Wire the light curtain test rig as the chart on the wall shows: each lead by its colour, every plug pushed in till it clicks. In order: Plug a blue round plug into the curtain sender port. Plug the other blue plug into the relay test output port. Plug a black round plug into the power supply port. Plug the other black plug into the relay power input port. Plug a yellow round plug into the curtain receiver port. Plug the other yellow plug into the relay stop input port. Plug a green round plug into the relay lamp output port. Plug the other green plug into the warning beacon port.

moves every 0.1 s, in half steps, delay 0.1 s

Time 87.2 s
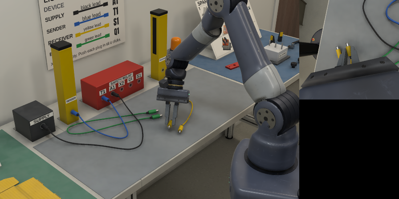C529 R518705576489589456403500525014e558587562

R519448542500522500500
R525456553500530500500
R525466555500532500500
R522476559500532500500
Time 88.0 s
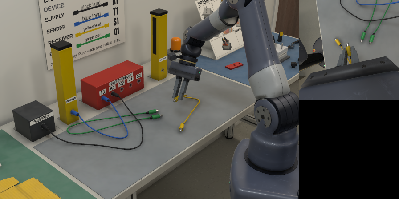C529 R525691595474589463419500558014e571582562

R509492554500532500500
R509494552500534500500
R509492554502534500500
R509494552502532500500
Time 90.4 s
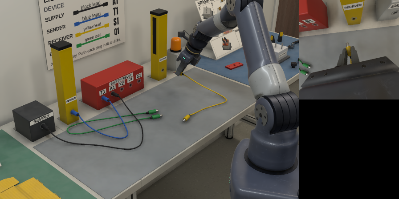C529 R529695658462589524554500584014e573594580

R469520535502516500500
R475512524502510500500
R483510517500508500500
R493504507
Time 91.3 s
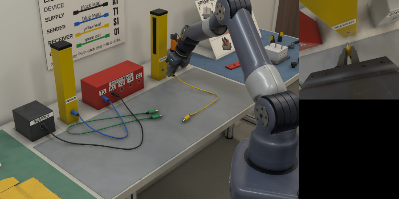C529 R521701669467589531569500573014e567603586

R501498496
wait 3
R502498500
R501498504
R501498506
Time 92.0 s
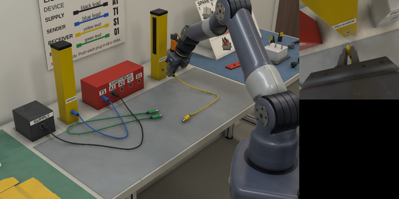C529 R521701669467589531569500573014e567603585

R501500508
R501500508
R500498510
R498498510
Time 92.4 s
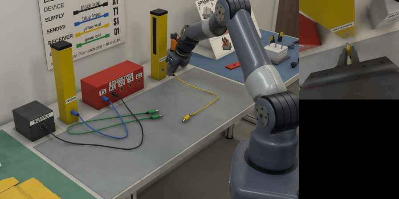C529 R521701671467589531569501573014e567604587

R498498510
R497496508
R495498507
R493498507
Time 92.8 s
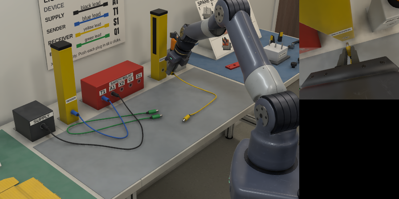C529 R521701673467589531569500573014e567606588

R493498507
R495498505
R495498505
R495496505
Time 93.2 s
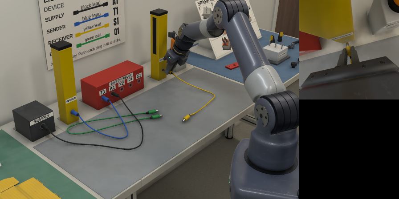C529 R519701675467589531568500573014e566607589

R495498503
R495498503
R493500505
R493500505
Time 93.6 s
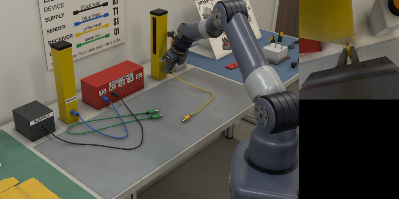C529 R518701676467589531569500573014e565609589

R495498505
R493498505
R493498507
R493498507
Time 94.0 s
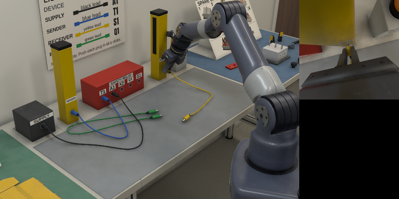C529 R517701677467589530568501573014e565610590

R490498508
R488498510
R488498512
R490498508
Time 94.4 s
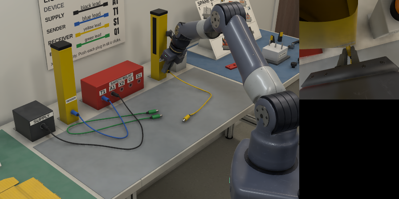C529 R516701678467590530568501573014e564611591

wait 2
R495498505
R498498502
R500498498
R503496496
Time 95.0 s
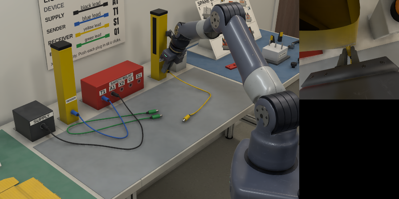C529 R516701678467590530569501573014e564611591

R505496497
hold
hold
hold
hold
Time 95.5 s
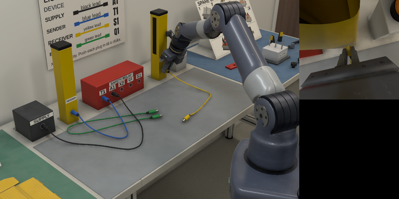C529 R516701678467589531568501573014e564611591

R502498498
hold
hold
hold
R500498498
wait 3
R502498498500500500517
hold
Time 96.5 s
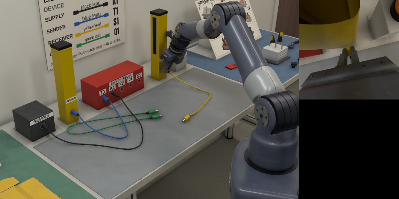C529 R516701678467589531568501573014e564611591

hold
hold
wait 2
R507484493
R515472484502500500500
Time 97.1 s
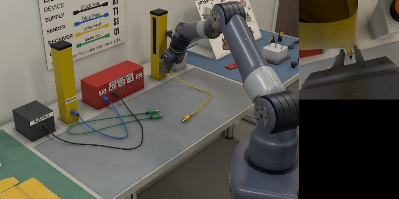C529 R516701678467589531568501573031e564611591

R525464472502498500500
R532464459500496500500
R535468443500484500500
R531478430500472500500
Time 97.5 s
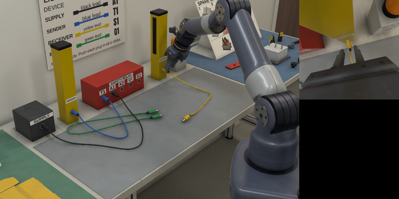C529 R521695673466589531567500574031e568602585

R525484429500468500500
R520490434500466500500
R515494442498464500500
R512494443498464500500
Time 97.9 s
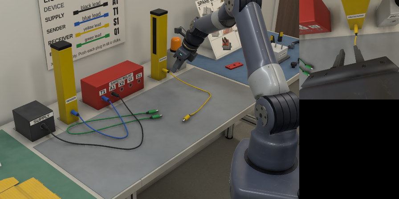C529 R526691660461589524552500585031e573593578

R512494447500464500500
R512494447500464500500
R510496447500466500500
R508498445498466500500
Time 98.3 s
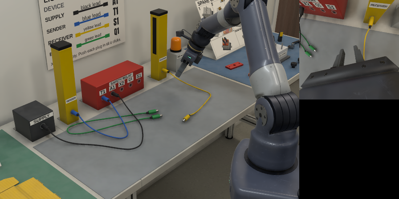C529 R529690647456589511524500597031e576589574

R508498445498464500500
R506498442500464500500
R504500442500466500500
R504500442500464500500
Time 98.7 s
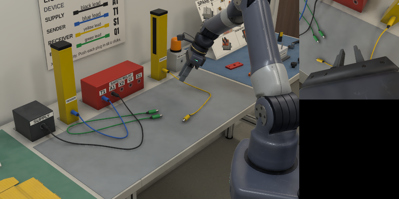C529 R531690635454589499497500600031e578586571

R508504445500464500500
R510508445500466500500
R510510445498466500500
R508514446498464500500
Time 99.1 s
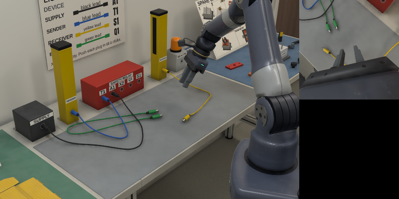C529 R532691622456589487471500596031e578584568

R506518444500464500500
R504518446500466500500
R504520444500464500500
R504522446500464500500
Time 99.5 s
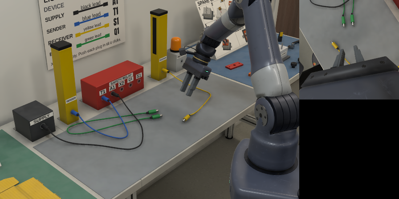C529 R533694611461589476447500585031e577584567

R506524446500466500500
R503524448500466500500
R500520455500470500500
R499518461498474500500
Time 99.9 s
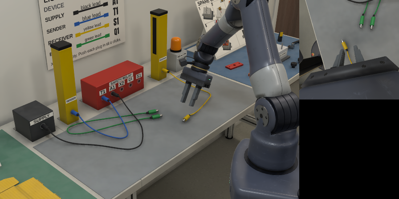C529 R534699600468589468429500570031e574584567

R501514472500482500500
R501510482500488500500
R500504490500494500500
hold
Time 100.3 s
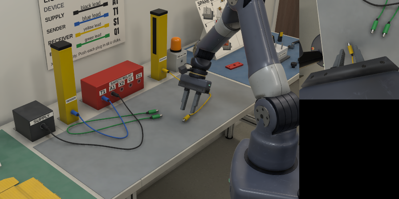C529 R534703593474589462417500556031e572585567

hold
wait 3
R500500502
hold
hold
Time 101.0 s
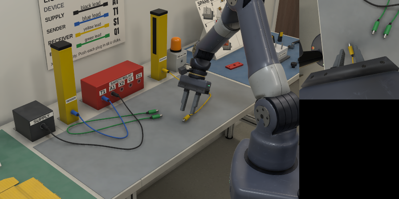C529 R534703593474589462417500555031e572585567

hold
R500504500
R498508502
R498510502500502500500
R498512500
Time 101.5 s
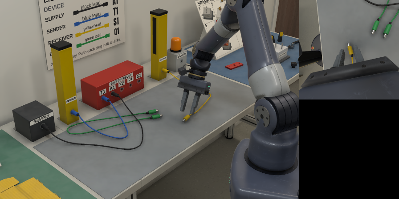C529 R534704593474589462417500555031e571586568

R500516500500502500500
R500520500
R500518500
R500514498
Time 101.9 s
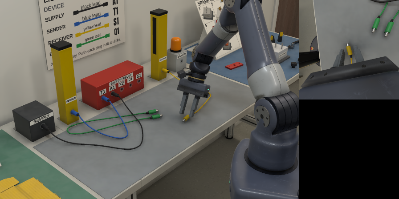C529 R533708593474589462418500557031e570588570

R500510498
R500508498
R500504500
hold
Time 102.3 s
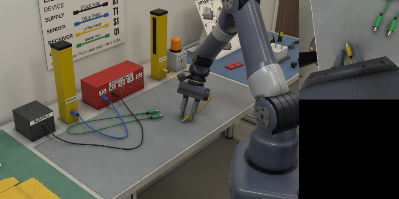C529 R533711593474589462418500557031e569589572

hold
R500500498500500500469
hold
hold
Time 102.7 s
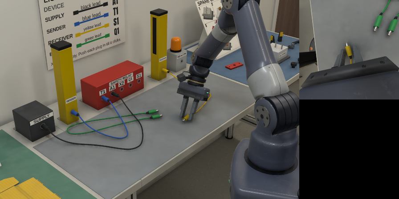C529 R533711593474589462418500557022e569589572

hold
hold
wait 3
R502486500
R502470500
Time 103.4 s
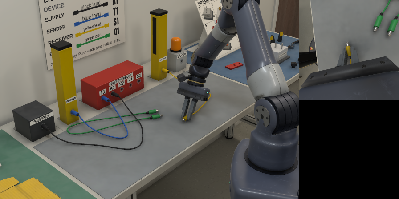C529 R533711593474589462418500557014e569589572

R500454500
R498446500500504500500
R492448511500516500500
R486460524500526500500
